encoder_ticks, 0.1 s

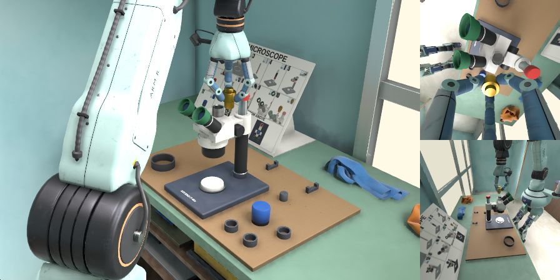R joints -15 25 76 -2 71 43, 533 135 295, 0 0 -100, 89 -46 1, 26, tips 0 -20 145, 19 10 145, -19 11 146. Torso joints 280. Base. Camera -373 -405 701, 75 49 -44, 55 -84 1
1883,2334,2914,2023,2857,2532,26,0,-20,145,19,10,145,-19,11,146,280,0,0,2048

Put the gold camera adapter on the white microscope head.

1850,2371,2850,2021,2886,2567,11,0,-7,139,1,1,136,-1,0,136,280,0,0,2048
